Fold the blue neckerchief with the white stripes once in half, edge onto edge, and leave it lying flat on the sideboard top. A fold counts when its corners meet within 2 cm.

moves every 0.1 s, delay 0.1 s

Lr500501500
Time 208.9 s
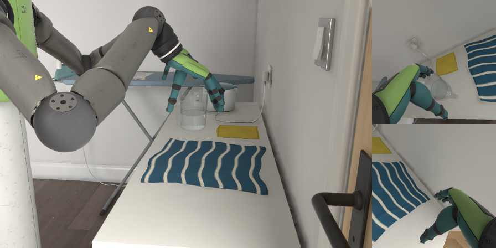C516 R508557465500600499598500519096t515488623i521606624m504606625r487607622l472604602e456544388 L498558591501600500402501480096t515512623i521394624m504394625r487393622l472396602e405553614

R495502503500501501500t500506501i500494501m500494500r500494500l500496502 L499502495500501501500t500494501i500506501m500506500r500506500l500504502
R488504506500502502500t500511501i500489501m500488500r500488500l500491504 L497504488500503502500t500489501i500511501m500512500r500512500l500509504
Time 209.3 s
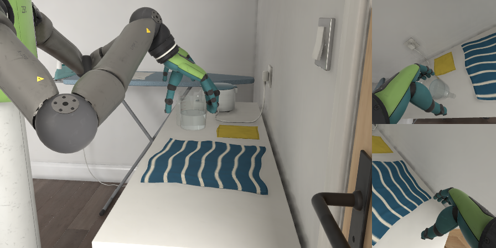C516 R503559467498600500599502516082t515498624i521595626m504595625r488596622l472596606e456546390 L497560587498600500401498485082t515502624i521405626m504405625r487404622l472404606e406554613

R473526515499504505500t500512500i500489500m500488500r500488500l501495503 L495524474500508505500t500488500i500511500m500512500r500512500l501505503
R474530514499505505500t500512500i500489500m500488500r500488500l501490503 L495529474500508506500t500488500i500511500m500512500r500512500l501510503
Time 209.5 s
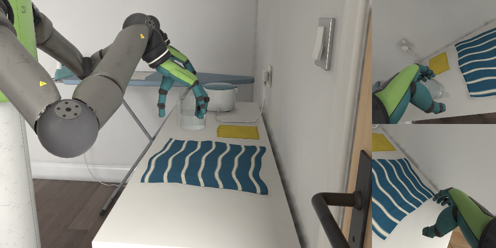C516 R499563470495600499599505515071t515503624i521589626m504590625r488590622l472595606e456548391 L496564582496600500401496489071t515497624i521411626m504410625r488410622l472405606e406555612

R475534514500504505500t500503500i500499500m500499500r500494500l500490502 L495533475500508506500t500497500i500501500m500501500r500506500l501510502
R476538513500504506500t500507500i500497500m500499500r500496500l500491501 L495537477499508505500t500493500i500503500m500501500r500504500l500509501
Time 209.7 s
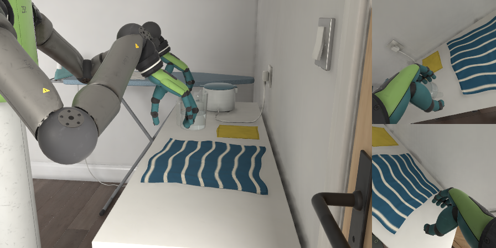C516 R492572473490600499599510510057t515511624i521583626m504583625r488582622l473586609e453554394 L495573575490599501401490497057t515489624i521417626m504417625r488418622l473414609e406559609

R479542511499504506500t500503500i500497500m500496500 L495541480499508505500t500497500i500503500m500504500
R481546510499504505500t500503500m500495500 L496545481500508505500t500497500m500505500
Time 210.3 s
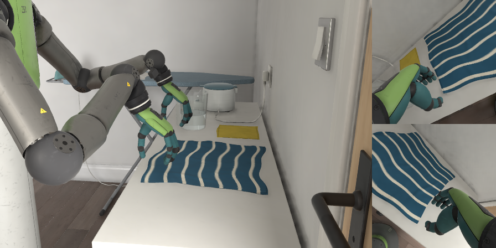C516 R482595478481598499598519503046t515518624i521578625m504580625r488580622l473582609e446563397 L492595566481598502402481510046t515482624i521422625m504420625r488420622l472418609e404565604

hold
hold
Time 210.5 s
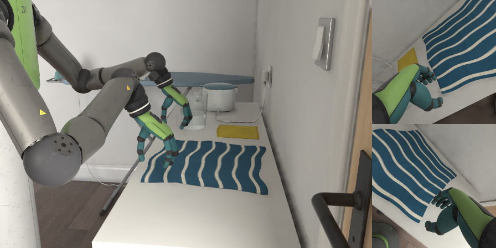C516 R482596478481598499598519503049t515515624i521579626m504579625r488580622l473582609e445564397 L493596566481598502402481511049t515485624i521421626m504421625r488420622l472418609e404565604

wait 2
R498502501500500499500 L499503500500500499500
R490512506500501495500 L496513498499500496500
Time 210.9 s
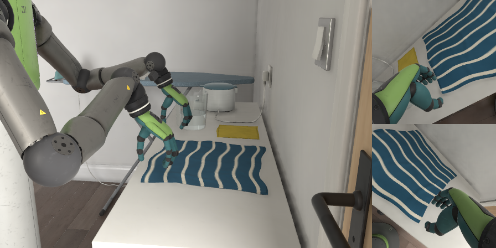C516 R482596478481598499598519503050t515515624i521579626m504579625r488580622l473582609e445564397 L493596566481598502402481511049t515485624i521421626m504421625r488420622l472418609e404565604

R482522511500501492500 L493522495499500493500
R481527511501500493500 L492526495499500493500
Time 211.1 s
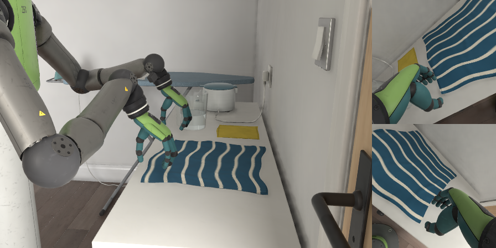C516 R479600480485599499599515502050t515515624i521579626m504579625r488580622l473582609e442567398 L492600566485599502402485511049t515485624i521421626m504421625r488420622l472418609e399567604

R486526508501500495500 L494526496499500495500
R492520505 L497520498
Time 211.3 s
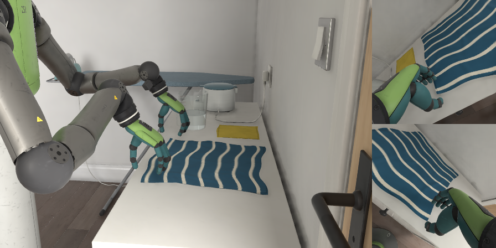C516 R477604482489599500599511503050t515515624i521579626m504579625r488580622l473582609e440568398 L490604565489599501401489511049t515485624i521421626m504421625r488420622l472418609e396569603

R496514503 L499514499
R499509501 L500509500
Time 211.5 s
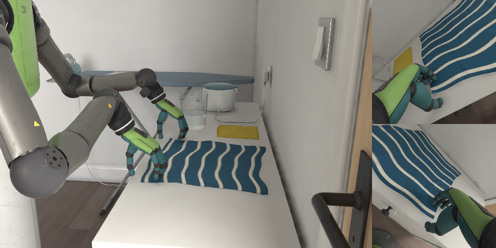C516 R475610483492600500600508502050t515515624i521579626m504579625r488580622l473582609e438571399 L490609564491600501401491511048t515485624i521422626m504421625r488420622l472418609e393570602

R498506500i500501500 L497507500i500498500
R495505500 L492506501m500498501
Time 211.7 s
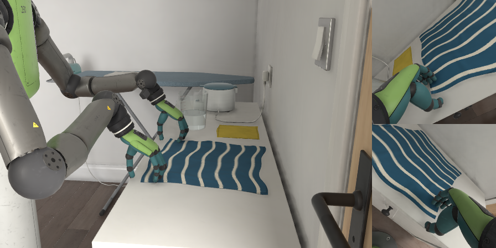C516 R475610483493600500600507502049t515515624i521578625m504578625r488580622l473582609e437571399 L490609564493600501401493511047t515485624i521423625m504422625r488420622l472418609e393570603

R490504500 L486504502i500497500m500498501
R485503501i501500500m500501501 L480504503
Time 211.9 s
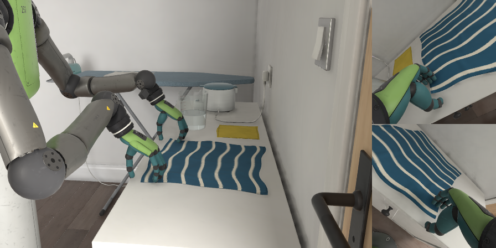C516 R474610483493600500600507502050t515515624i521580625m504579625r488580622l473582609e437571399 L489609564493600501401493511050t515486624i521420625m504421625r488420622l472418609e391570604

R483503501 L477504503
R483503501 L476504503i500501500
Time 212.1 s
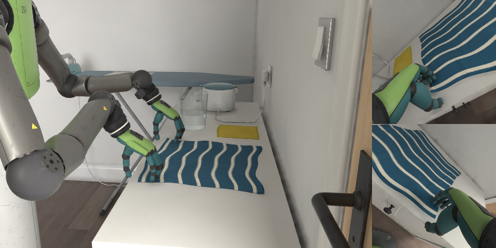C516 R471610483493600500600507502050t515515624i521580625m504579625r488580622l473582609e436571399 L486609565493600501401493511050t515486624i521419625m504420625r488420622l472418609e389570604

R483503502 L476504504
R483503502 L476503504
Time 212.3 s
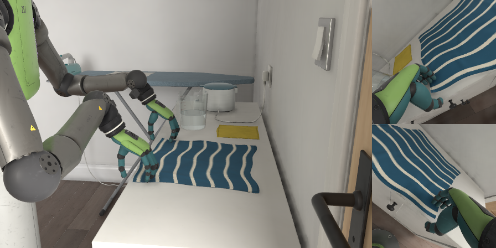C516 R468610484493600500600507502050t515515624i521580625m504580625r488580622l473582609e435572399 L481609565493600501401493511050t515486624i521419625m504420625r488420622l472418609e385569606

R483503501 L476503503
R486503501m500500501 L480503503i501501501
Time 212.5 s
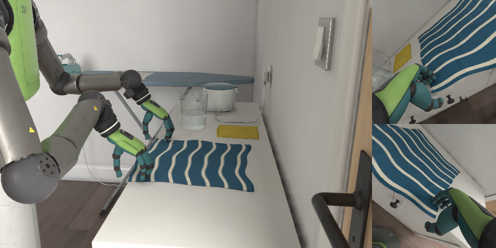C516 R465610484493600500600507502050t515515624i521580625m504580625r488580622l473582609e433573399 L476609566493600501401492511050t515486624i521420625m504420625r488420622l472418609e380568608

R489503501 L485503502
L491504501i500502500
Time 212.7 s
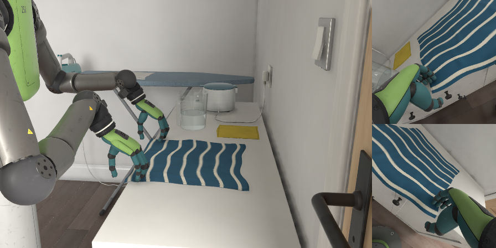C516 R461610484493600500600507502050t515515624i521580625m504580625r488580622l473582609e432574400 L471609566492600501401492511050t515486624i521420626m504420625r488420622l472418609e376566610

R497503500
L498504501
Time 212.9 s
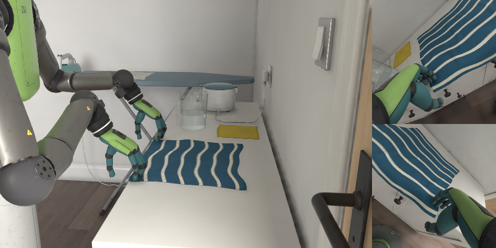C516 R461610485493600500600507502050t515515624i521580625m504580625r488580622l473582609e432574400 L470609566493600501401493511050t515486624i521420626m504420625r488420622l472418609e375566610

hold
hold
Ri499500500
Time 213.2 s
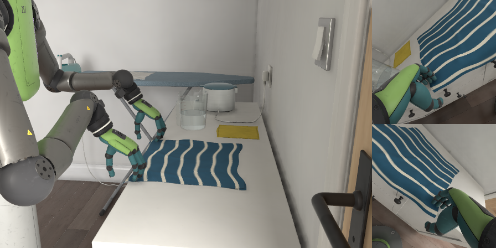C516 R460610485493600500600507502050t515515624i521580625m504580625r488580622l473582609e432575400 L470609566492600501401492511049t515486624i521421625m504420625r488420622l472418609e375566610

Rm500499501
R498502499500500500500 L498503500500500500500
R495500498500498495500 L496502499499500495500
R493499497500497489500m500500501 L494502498498500489500
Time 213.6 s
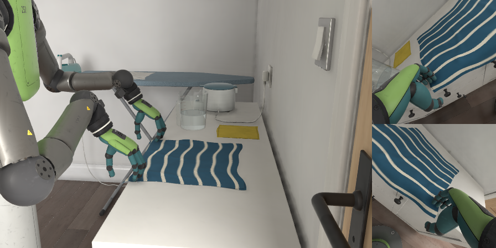C516 R460610485493600500600507502050t515515624i520580625m504579625r488580622l473582609e432575400 L470609566493600501401493511049t515486624i521421625m504420625r488420622l472418609e374566610

R494500497500497485500i501500500 L495502499498500486500m500500501
R497502499501497484500 L497503500498500484500i500499500
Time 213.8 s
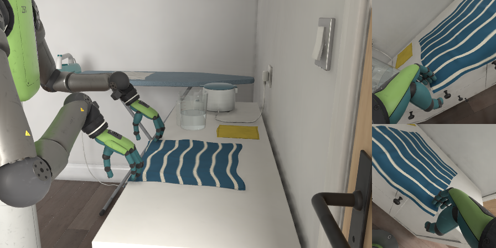C516 R459610484501600500600499505050t515515624i520580625m504579626r488580622l473582609e430574398 L469610566501600500401501511049t515486624i521422625m504420626r488420622l472418609e369565611

R498504499501497483500m500500499 L498504500498500483500m500501500
R498505499502497483500e493498492 L498505499497500483500
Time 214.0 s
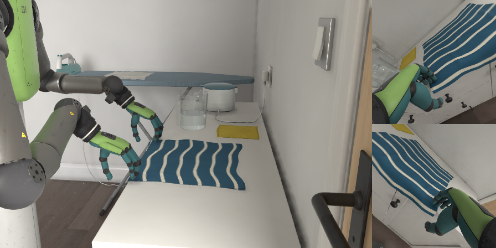C516 R459610484513599501599487507050t515515624i521580625m504579626r488580622l473582609e428574396 L469610566513599499401513511049t515486624i521421625m504420626r488420622l472418609e363565610

R497506499502496483500 L499505500497500483500m500500499
R499505499502497483500 L499505500498499483500
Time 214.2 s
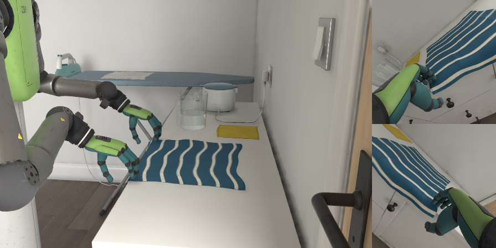C516 R459611484529596503595471510050t515515624i521580625m504579625r488580622l473582609e425574394 L469611566529596496405529511049t515486624i521421625m504421626r488420622l472418609e353567606

R499505499502497483500 L500505500498499483500
R499506500502497483500r500499500 L500506500498500483500
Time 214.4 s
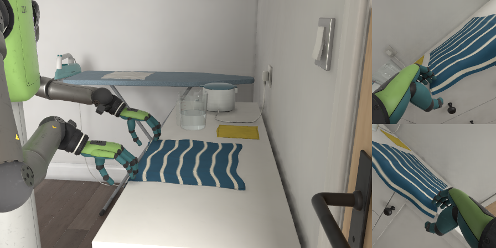C516 R459612483538592505592462511050t515515624i521580625m504579625r488580622l473582609e424574393 L469612566537593495408538510050t515486624i521421625m504421625r488420622l472418609e350568603

R500506500502497484500 L501506500498500483500
R501506500503497484500t500501500r500498500l500498500e498500499 L502505500498500483500t500499500r500502500l500502500
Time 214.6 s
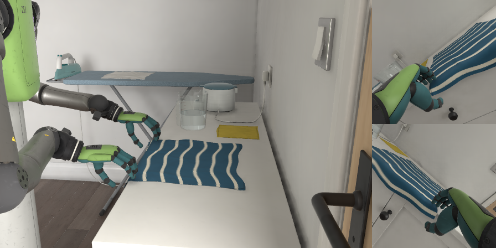C516 R459613484552585508584447513050t515515624i521580625m504579625r488580622l473582609e421574392 L469613566552585494415552510050t515486624i521421625m504420625r488420622l472418609e342573593

R502505500503496483500t500505500i500497500m500499500r500499500 L503505499498500483500t500495500i500503500m500501500
R504505500503496483500t500502500i500498500m500498500r500499500 L504505499498500483500t500498500i500502500m500502500r500502500
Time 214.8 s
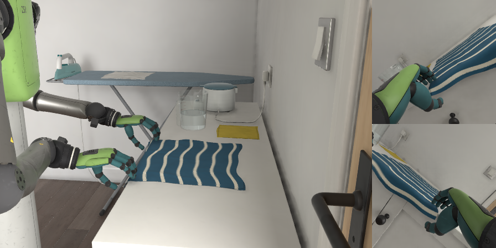C516 R460614484562578511577437514049t515515624i521579625m504579625r488579622l473581609e421574392 L470614566562578493423563509049t515485624i521421625m504420625r488421622l472419609e340576585

R506506501504497484500t500504500i500498500r500499500 L506505499498500483500t500496500i500502500
R506504503504497485500t500499500 L507504499498500484500t500501500
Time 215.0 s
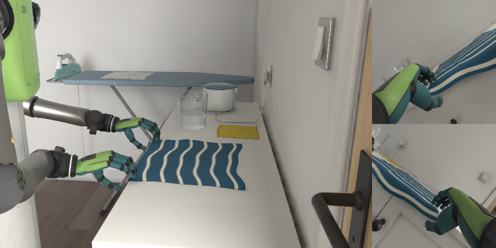C516 R461615484571569515567428515045t515517624i521578625m504578625r488579622l472580609e421575393 L471615565572569492431572508045t515483624i521423625m504422625r488422622l472420609e339579577

R502497503502498489500 L503497500498500489500
R498490502501500494500t500501500r500499500l500499500 L498490501499500495500t499500500r500501500l500501500
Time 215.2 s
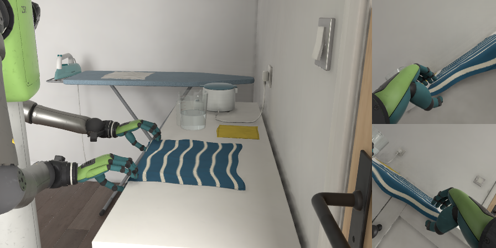C516 R463615484576562518561422514044t515518624i521577625m504577625r488578622l472580609e421575393 L473615565577563491438578508044t515482624i521423625m504422625r488422622l472420609e340581574

R496487502t500500501i500499500m500499500 L496487500t499500500i500501500m500501500
R497488502t500503500i500497500m500497500r500497500l500497500 L497488500500500499500t500497500i500503500m500503500r500503500l500503500
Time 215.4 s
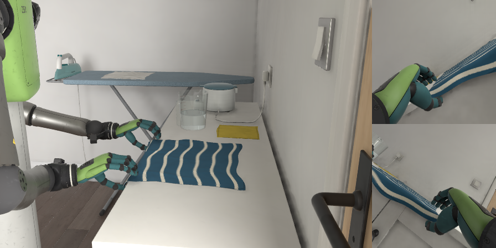C516 R462612485579558519556419513044t515518624i521577625m504577625r488578622l472580609e421576394 L472613565580559491441581507045t515483624i521423625m504422625r488422622l472420609e339580573

R499493501t500505500i500495500m500495500r500495500l500495500 L498492500t500495500i500505500m500505500r500505500l500505500
R500496500t500509499i500492500m500492500r500492500l500492500 L499496500t500492500i500508500m500507500r500508500l500508500
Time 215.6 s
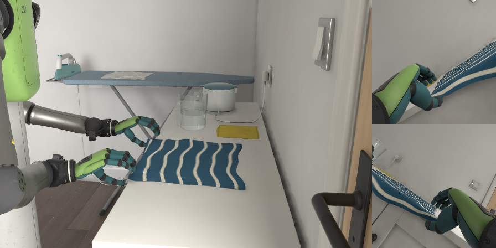C516 R462610486579558519557419513041t515519625i521575625m504575625r488576622l472578609e421575393 L471610565581558491442581507042t515482624i521425625m504424625r488424622l472422609e338580573

R499500499t500511500i500488500m500489500r500488500l500489500 L499500501t500489500i500512500m500511500r500512500l500511500
R498503499t500503500i500498500m500499500r500494500l500494500 L498503501t500498500i500501500m500501500r500506500l500506500
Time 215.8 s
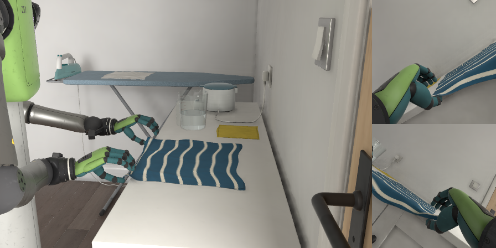C516 R462610486579558519557419513034t515523624i521572625m504572625r488572622l472574609e421575393 L471610565581558491442581507035t515478624i521428625m504427625r488428622l472426609e338580574

R497506499t500507498i499497499m500499499r500495500l500494500e502500501 L497506500t501494498i500503499m500502499r500505500l500506500
R496507499t500502500i500495500m500495500r500496500 L496507500t500497500i500505500m500504500r500504500
